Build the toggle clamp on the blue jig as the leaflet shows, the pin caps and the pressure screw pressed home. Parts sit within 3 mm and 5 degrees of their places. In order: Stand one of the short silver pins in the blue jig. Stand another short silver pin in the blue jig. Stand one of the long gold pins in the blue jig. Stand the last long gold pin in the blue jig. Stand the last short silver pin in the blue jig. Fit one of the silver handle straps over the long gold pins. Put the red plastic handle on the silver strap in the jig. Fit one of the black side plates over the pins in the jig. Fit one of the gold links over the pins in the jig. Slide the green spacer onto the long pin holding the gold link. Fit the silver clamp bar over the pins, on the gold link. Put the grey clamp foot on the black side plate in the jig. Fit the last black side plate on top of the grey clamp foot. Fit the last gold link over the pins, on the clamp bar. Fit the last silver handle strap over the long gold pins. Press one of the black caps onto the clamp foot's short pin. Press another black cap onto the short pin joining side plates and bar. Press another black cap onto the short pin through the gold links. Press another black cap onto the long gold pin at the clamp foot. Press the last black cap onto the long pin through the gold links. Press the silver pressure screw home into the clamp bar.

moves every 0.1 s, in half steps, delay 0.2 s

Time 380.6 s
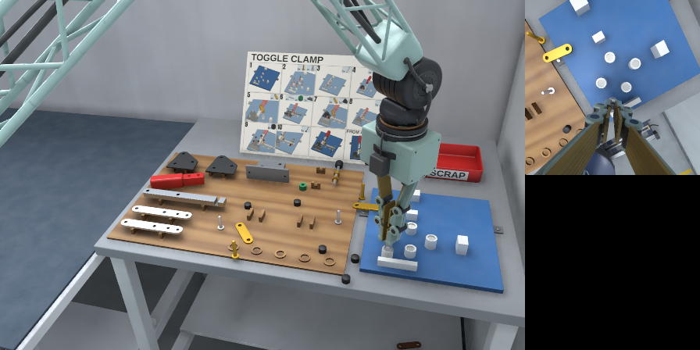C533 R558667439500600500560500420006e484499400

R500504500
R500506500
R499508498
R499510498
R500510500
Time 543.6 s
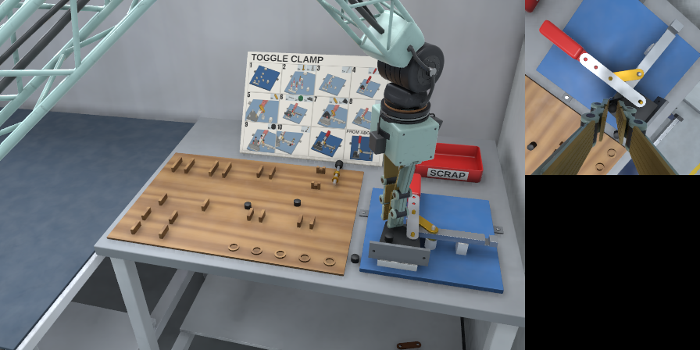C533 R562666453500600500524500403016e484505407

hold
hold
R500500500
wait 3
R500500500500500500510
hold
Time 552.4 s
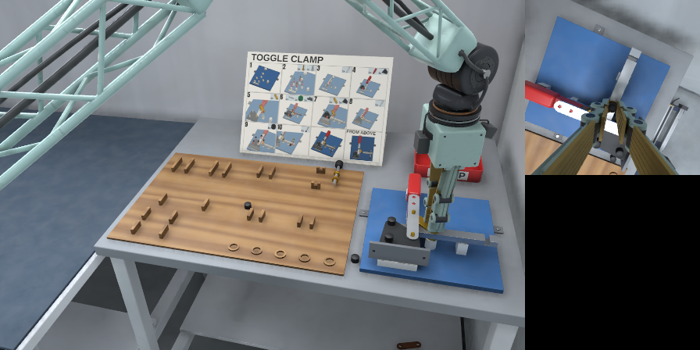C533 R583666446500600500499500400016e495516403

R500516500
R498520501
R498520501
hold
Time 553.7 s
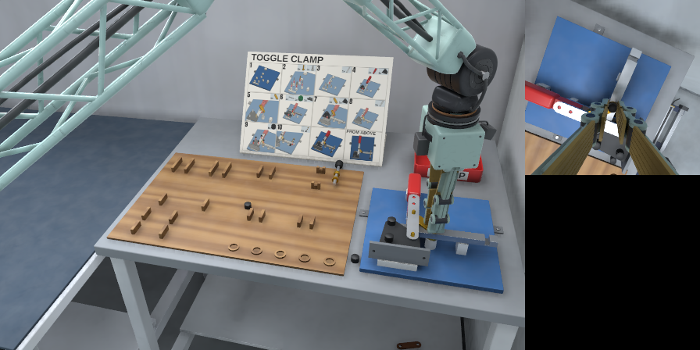C533 R583666447500600500498500400016e495516403

R500498500500500500510
hold
hold
hold
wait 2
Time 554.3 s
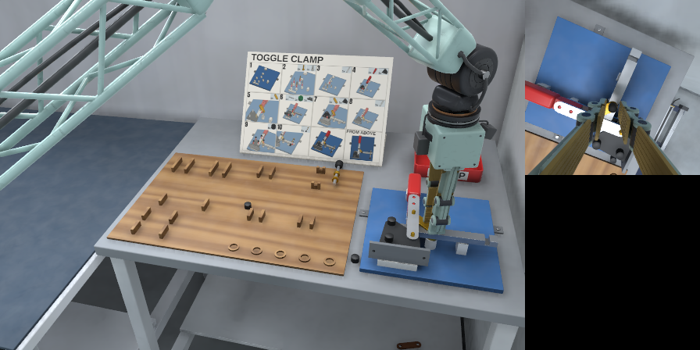C533 R583666447500600500499500400027e495516403

R500492500
R498480501
R492470502500500500503
R483468506
R469474513499504503500
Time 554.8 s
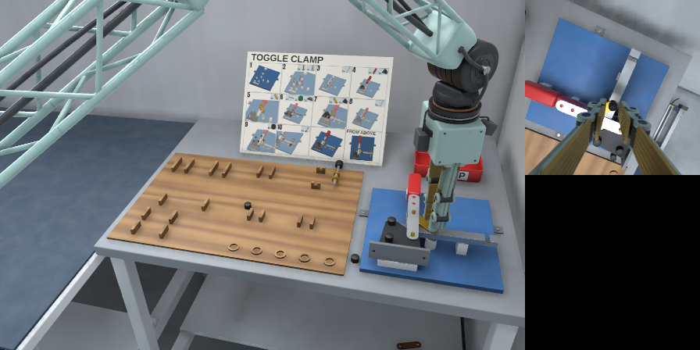C533 R582662447501600500498500400027e493513402

R448482521499508503500
R430492530500512500500
R415500536500520500500
R408506539498526501500
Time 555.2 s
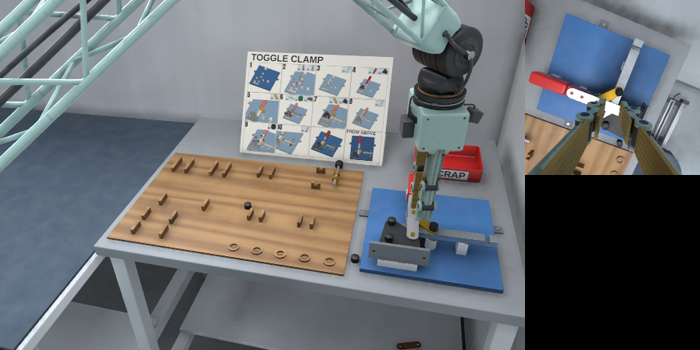C533 R572658451500600501493501400030e487505404

R406510540499526503500
R404510541499526503500
R405512538499528503500
R405512538500528504500
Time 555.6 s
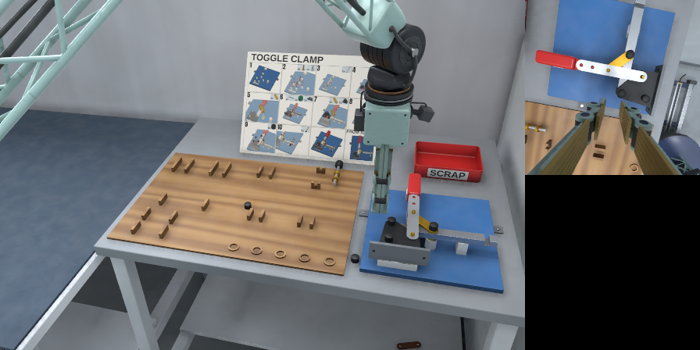C533 R551660461501600500473500404030e476498411

R405512538500526504500
R406512540502526504500
R406512540501526502500
R407512538499526503500
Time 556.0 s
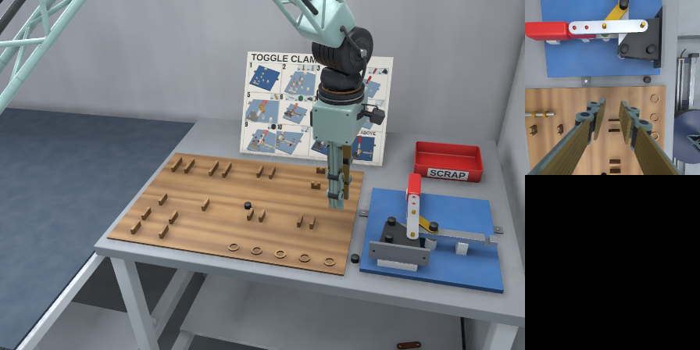C533 R530663470501600500453501412030e466493418

R404512541500526504500
R406510540502526504500
R408512539502526504500
R410514538500526504500
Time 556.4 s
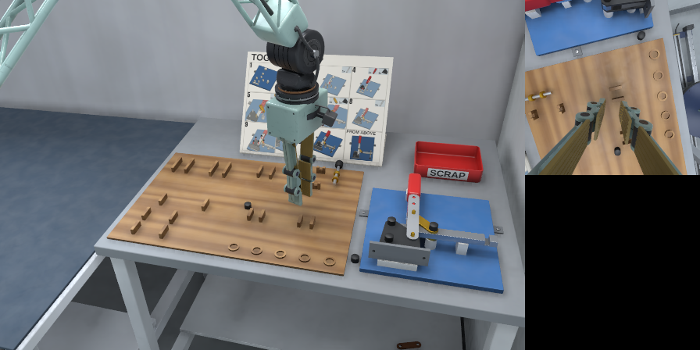C533 R509665479501600500436501424030e455489426

R417514535499524503500
R426516530501520502500
R437516527502514504500
R450518521502508504500
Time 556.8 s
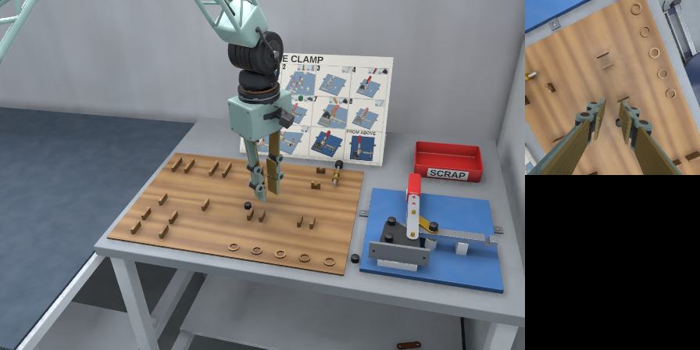C533 R490668487502600500422501437030e445488433

R463520516
R476520510501502502500
R488516504
R496508502
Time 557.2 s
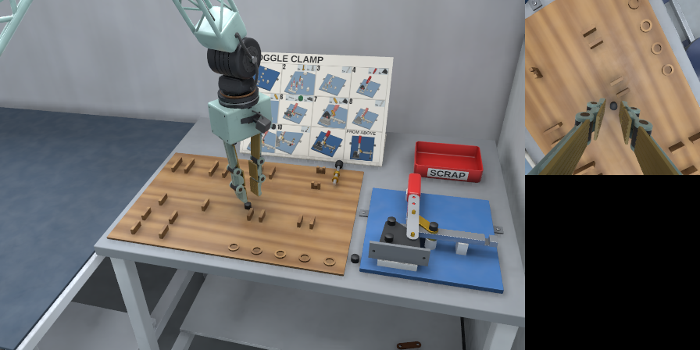C533 R482673491501600500420501440030e442490438

hold
hold
hold
R500510500
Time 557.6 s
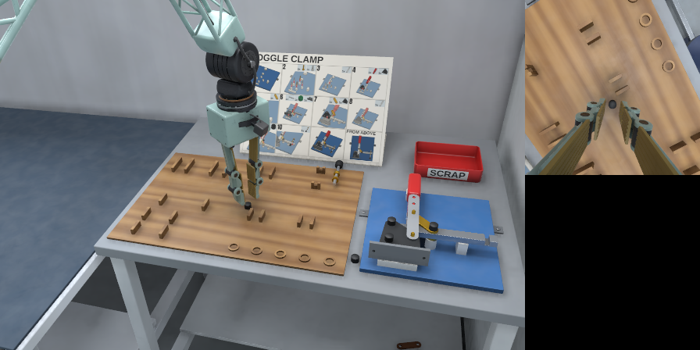C533 R481674491500600500420500440030e442491439

R500518500
R500524500
R499522498
R500518500
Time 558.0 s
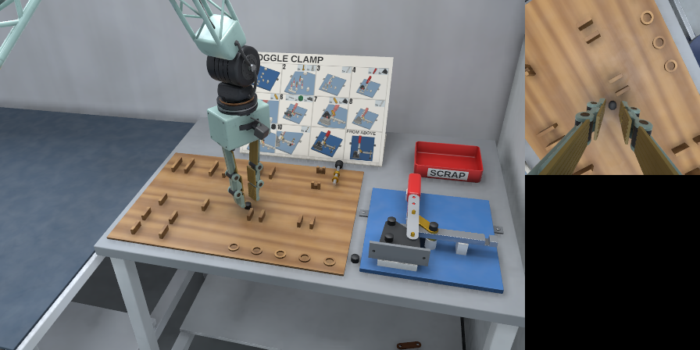C533 R481677491500600500420500440030e443493440

R500512500
hold
hold
hold
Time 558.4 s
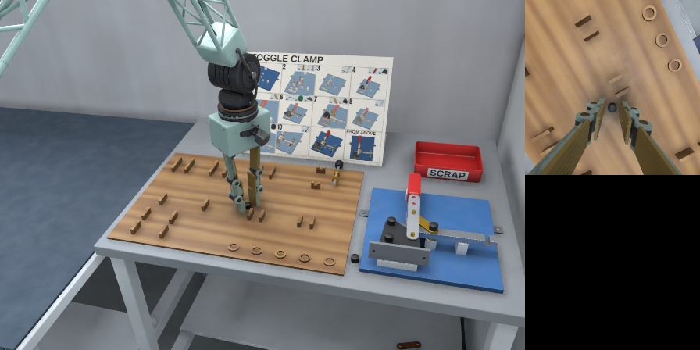C533 R481680491500600500420500440030e444495441

R500500500501500502470
hold
hold
hold
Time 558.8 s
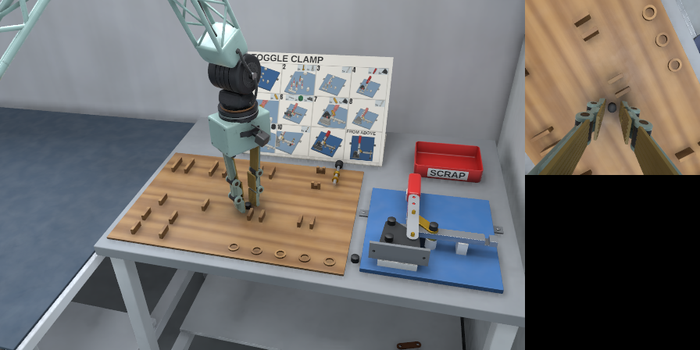C533 R481680491500600500420500441026e445495441

hold
hold
R500492500
R500480500
R505468497
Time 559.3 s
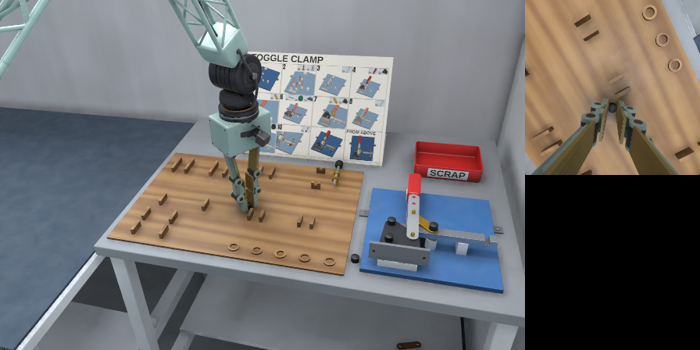C533 R481680491499600500420500440016e444494441

R514464493
R531466482498496501500
R551470472498492501500
R571474462500488500500
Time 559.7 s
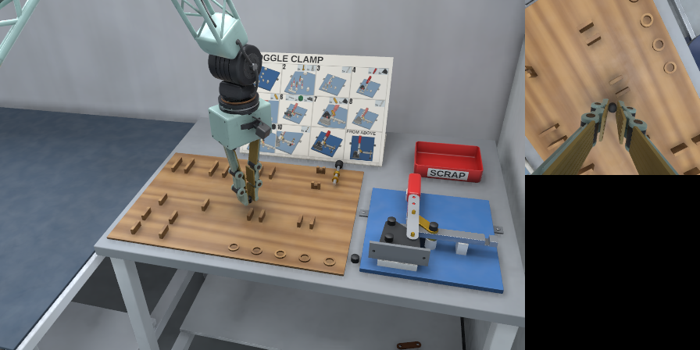C533 R483673490500600501420500440016e444490436

R584478454500484500500
R591482450499480498500
R591486450499480498500
R591488450499480498500
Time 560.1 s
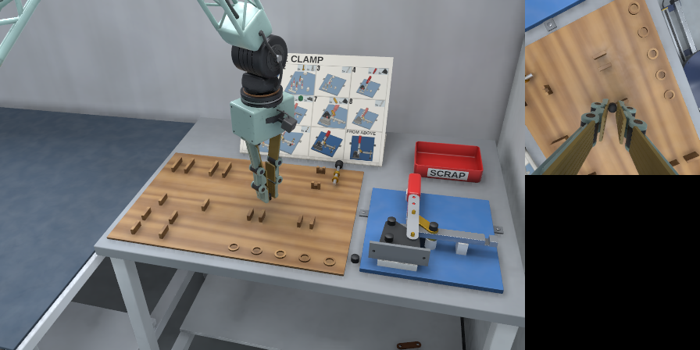C533 R500667480499600501427500432016e453488427

R591488450498478496500
R591486450498478496500
R591486450498480496500
R591486450498480496500
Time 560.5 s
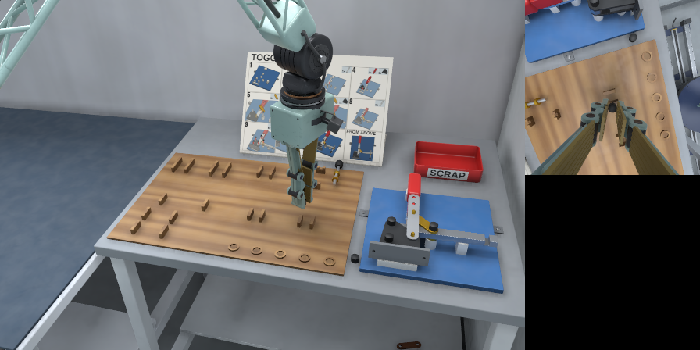C533 R520664469498600501440500420016e464490418

R592486452498480496500
R591486450498478496500
R591488450499478498500
R588490452499480498500
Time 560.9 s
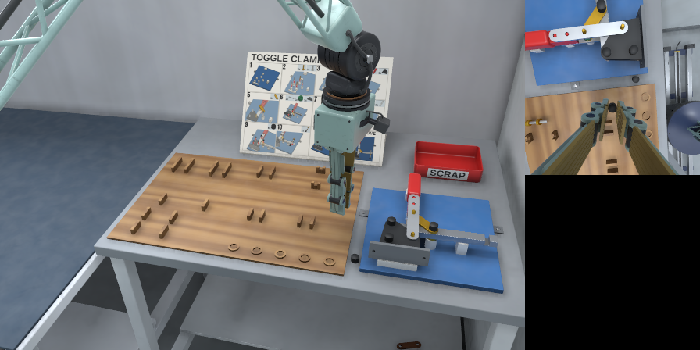C533 R540661458499600500453500412016e473493409

R582492454500482496500
R572496460500484496500
R564500466498488496500
R552504474498492496500
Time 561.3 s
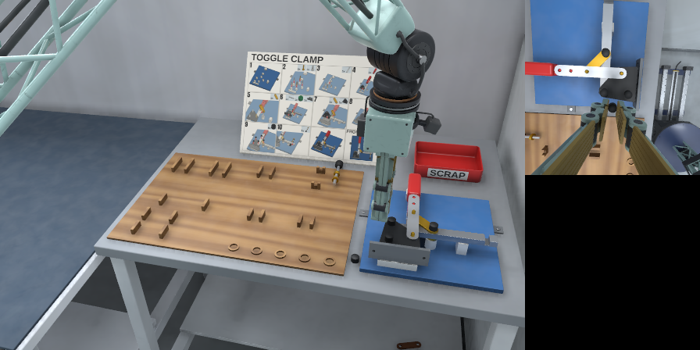C533 R559658447498600501468500405016e482498402

R538510479
R526514485
R513514494
R504508498
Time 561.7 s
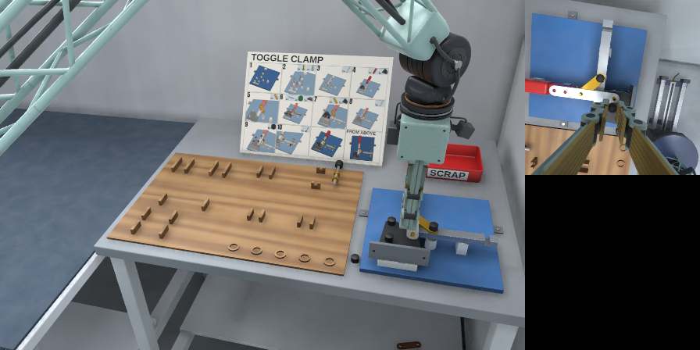C533 R569660441499600500473500404016e487503399

hold
R500500500500500500500
hold
hold
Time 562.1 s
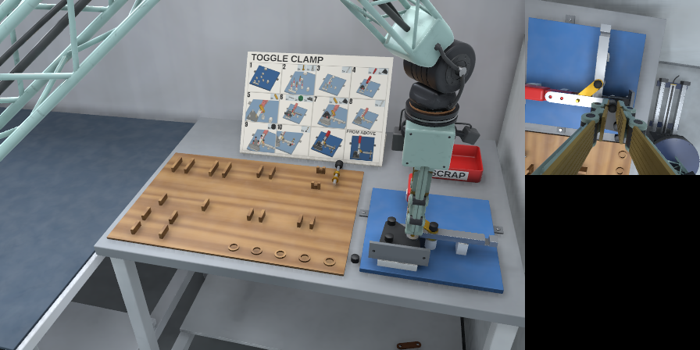C533 R570661440500600500472500404016e488503399

R500502500
R500504500
R498506501
R498508501
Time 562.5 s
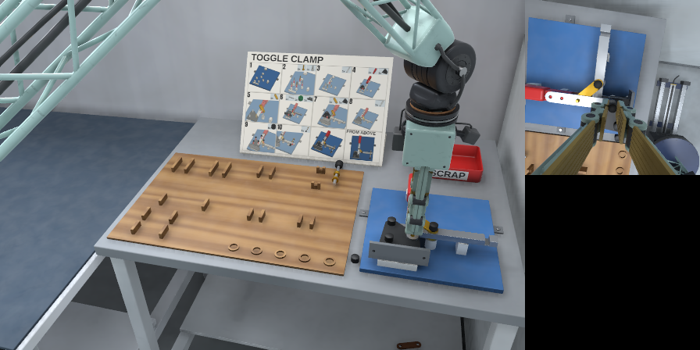C533 R571661440500600500472500404016e488504399

R500510500
R500512500
R500510500
R500510500
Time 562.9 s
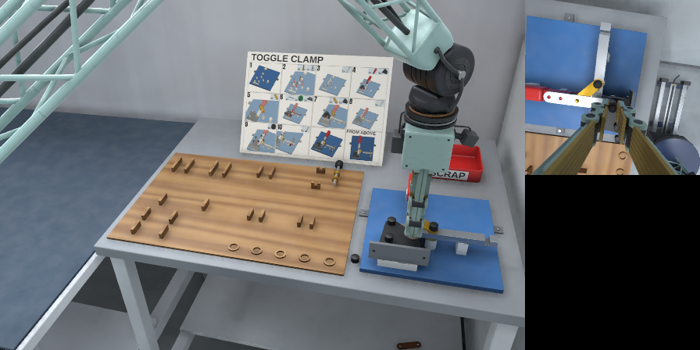C533 R570663441500600500472500404016e489505400

R500510500
R500512500
R500516500
R500520500
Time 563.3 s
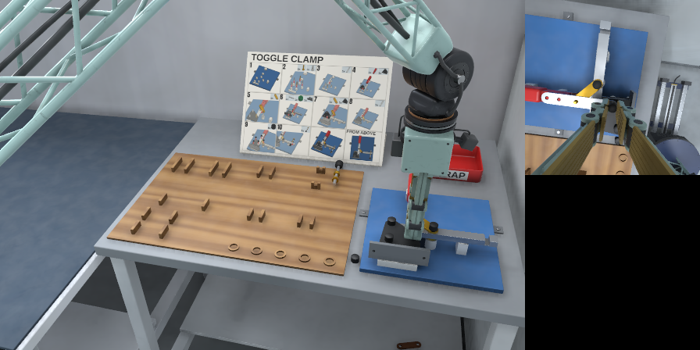C533 R570665441500600500472500404016e489505400

R500520500
hold
hold
R498512501
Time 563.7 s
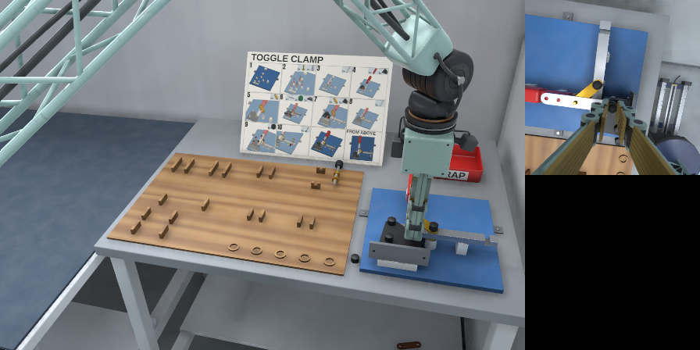C533 R571665441500600500472500404016e489506400

R498508501
R500504500
R499500498
R500496500
hold
R498496501
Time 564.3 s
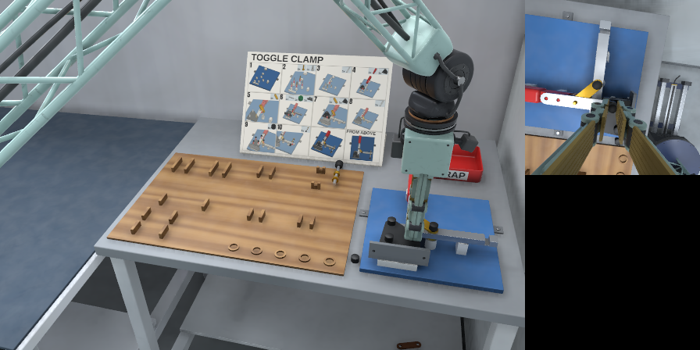C533 R570665441500600500472500404016e489505400

hold
hold
R500496500
R500500500500500500500
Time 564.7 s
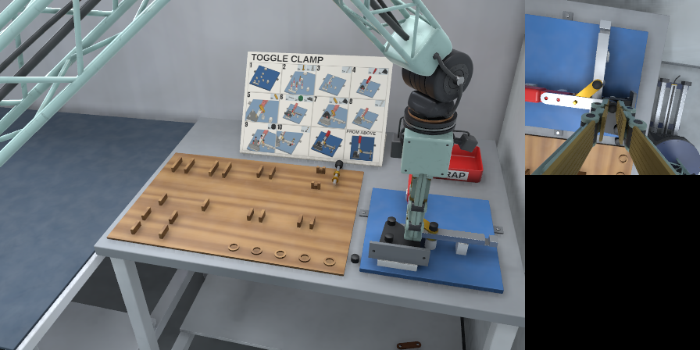C533 R570665441500600500472500404016e489505400

hold
hold
hold
R500500500500500500510
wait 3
R500494500
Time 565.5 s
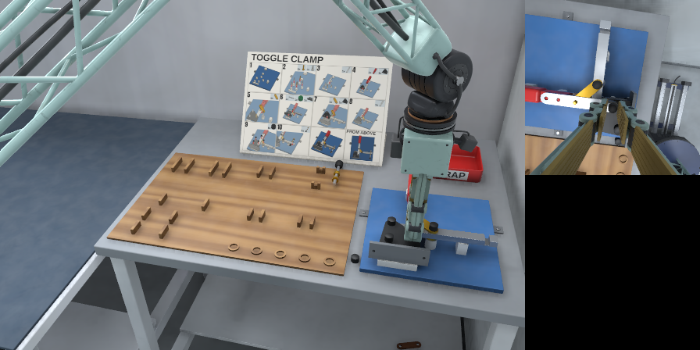C533 R570665441500600500472500404026e489505400

R500480500
R497466499501500502503
R491460500
R480464501
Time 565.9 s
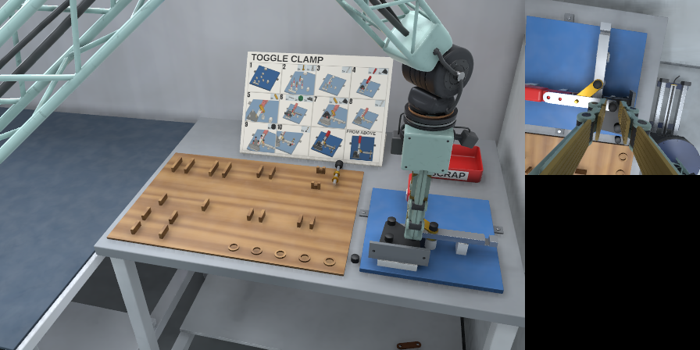C533 R570661441500600500472500404029e488503399

R462474501
R446488500
R434504502
R427514501
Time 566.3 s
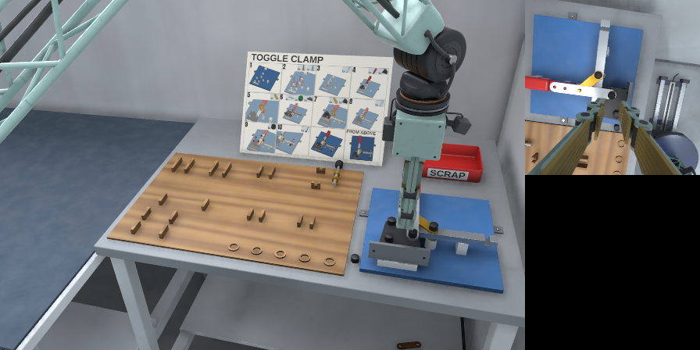C533 R562655441500600501472501404029e482496398

R433522500
R440526501
R447536502
R458542501
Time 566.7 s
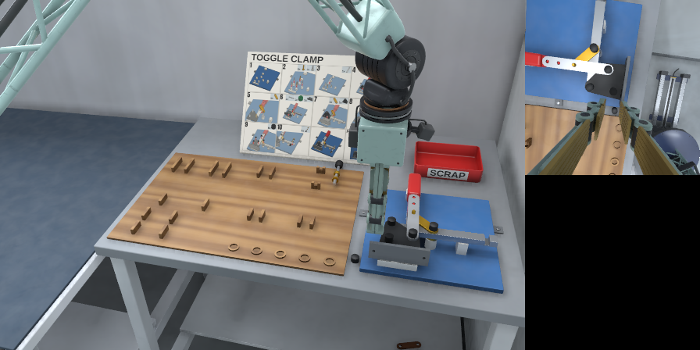C533 R548660441501600500472501404029e476490400

R470548499
R480550501
R487544502
R494534501
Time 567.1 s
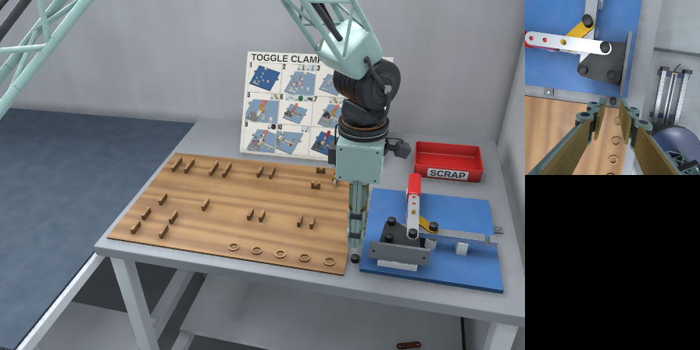C533 R540670441500600500472500404029e477494404

R497522499
R499512498
R500506500
hold
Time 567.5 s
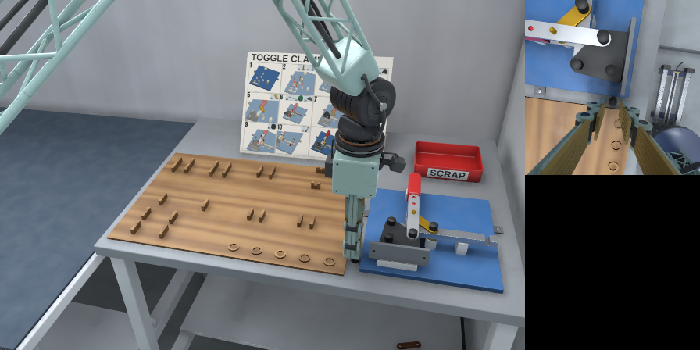C533 R539676441499600500472500404029e479497405

hold
hold
R500510500
R500522500
R500524500
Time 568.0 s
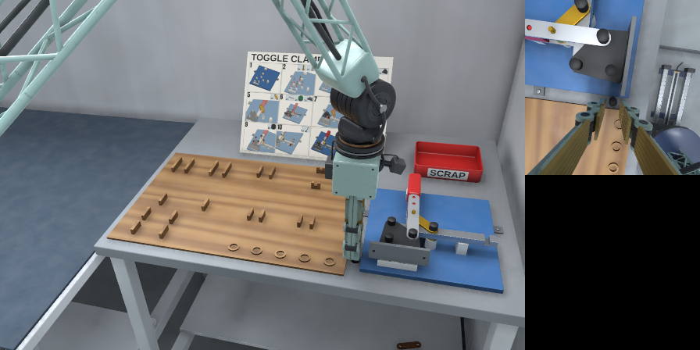C533 R540676441500600500472500404029e479497405

R500514500
R500506500
hold
hold
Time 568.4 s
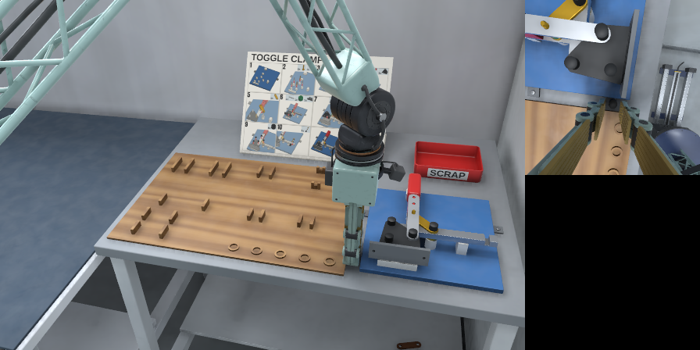C533 R540680441499600500472500404029e481500406

R500500500499500498490
R500500500499500498471
hold
hold
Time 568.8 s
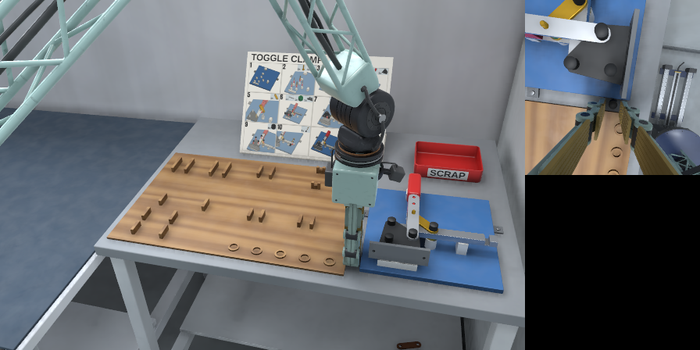C533 R540681441500600500472500404028e481500407

hold
hold
R500492500
R500480500
R500462500
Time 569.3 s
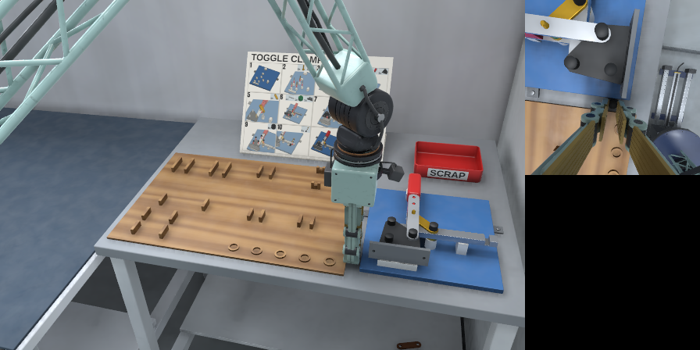C533 R539680441500600500472500404016e480499406

R505446502
R512438505
R519442511
R529448517
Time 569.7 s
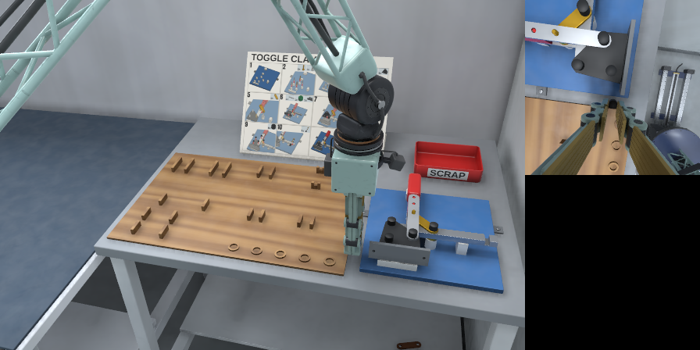C533 R540671442501600500472501404016e476493404

R538456521
R547462526
R555468529
R563472533
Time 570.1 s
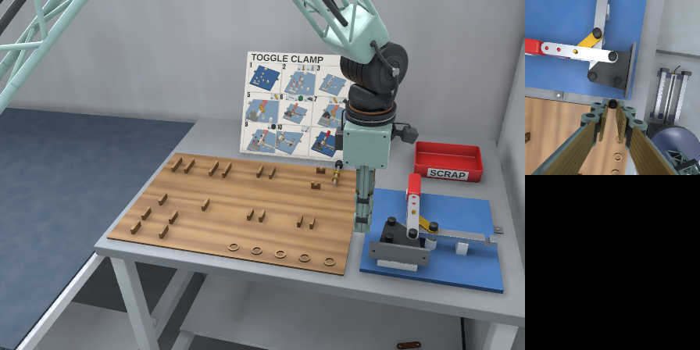C533 R547659445500600500472500404016e476492403

R570476537
R568484538
R563492536
R555504530
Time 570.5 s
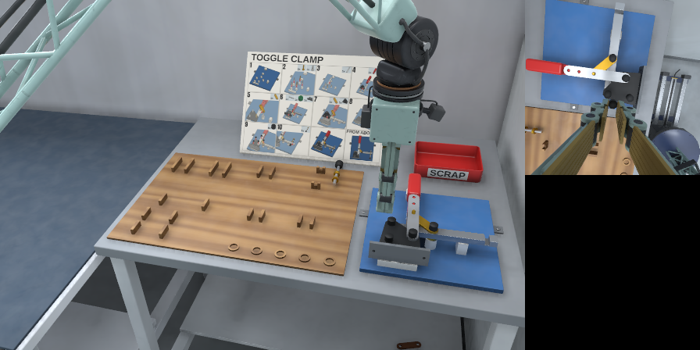C533 R561653453499600499472499404016e481499406

R546516524
R533526517
R519532511
R509532504
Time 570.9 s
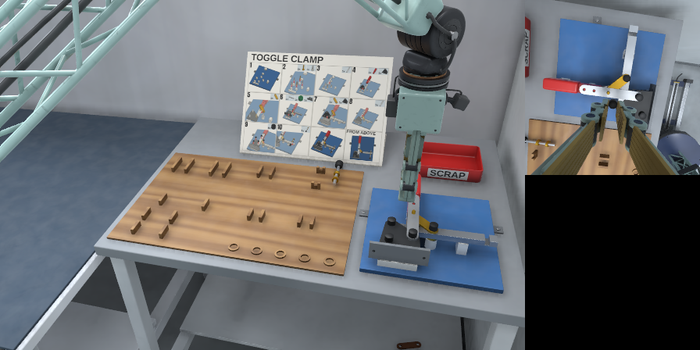C533 R572654458499600499472499404016e487509409

R504524503
R503512501
R500504500
hold
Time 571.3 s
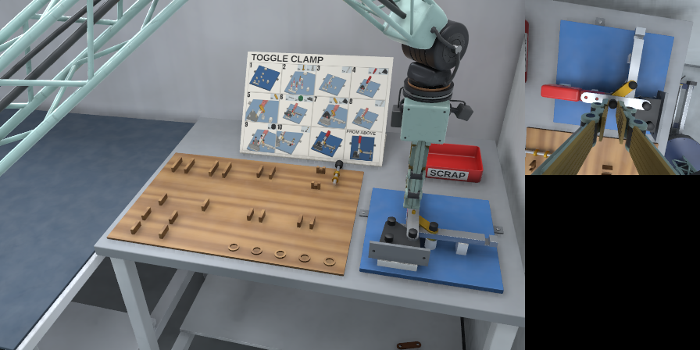C533 R574660460500600500472500404016e488512410

hold
hold
R500502500
R500504500
R500506500
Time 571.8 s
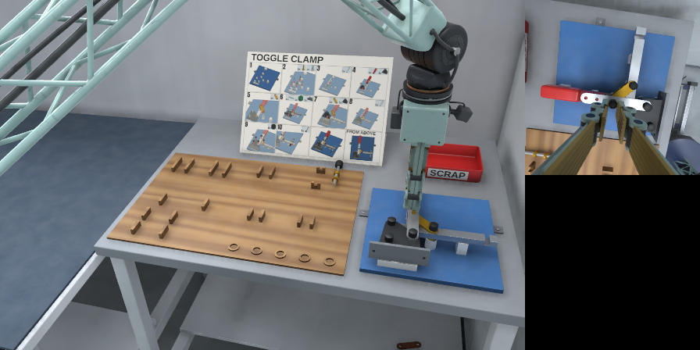C533 R574660460500600500472500404016e488512410

R500508500
R500510500
R500510500
R500510500
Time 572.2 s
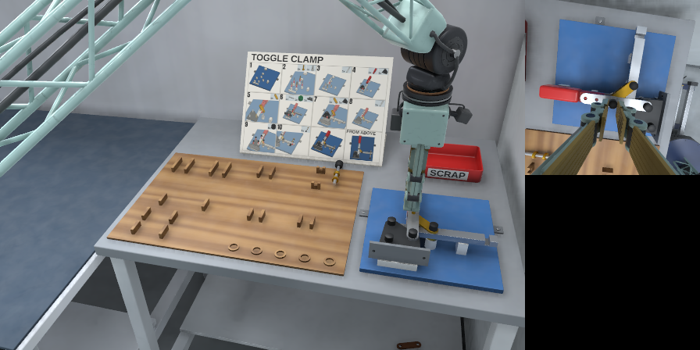C533 R574662459500600500472500404016e489512410

R500510500
R500510500
R500510500
R500514500
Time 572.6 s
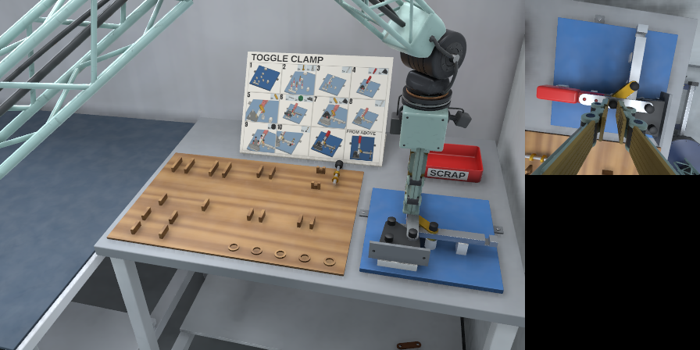C533 R574664460500600500472500404016e489513410

R498518501
R497520499
hold
hold
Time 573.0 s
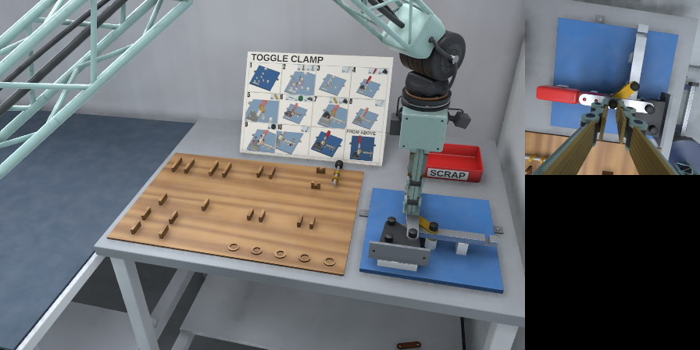C533 R574664460501600500472500404016e489513410

R500514500
R500510500
R500506500
R500502500
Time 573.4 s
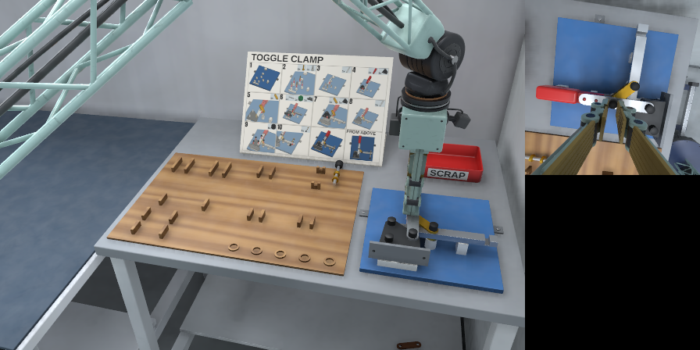C533 R574664460500600500472500404016e489513410

R500498500
hold
hold
R500498500500500500510
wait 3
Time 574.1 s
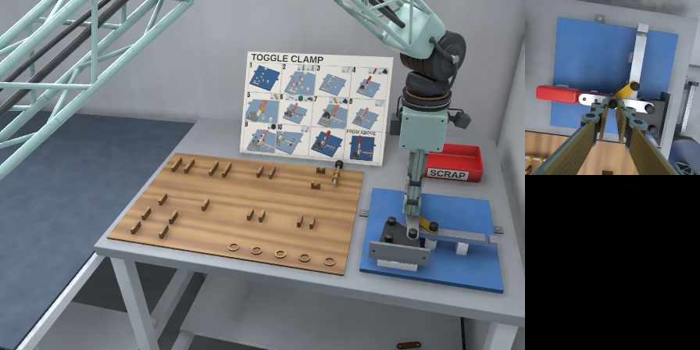C533 R574664460500600500472500404018e489513410

R500492500
R498480501
R495474507500496500523
R488476521500490500500
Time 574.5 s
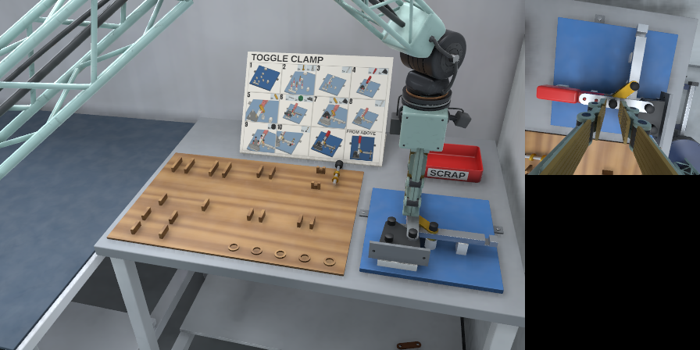C533 R574662460500600500472500404026e488512410

R481482534500476500500
R475490539498456501500
R476498541498442501500
R478504540499436503500
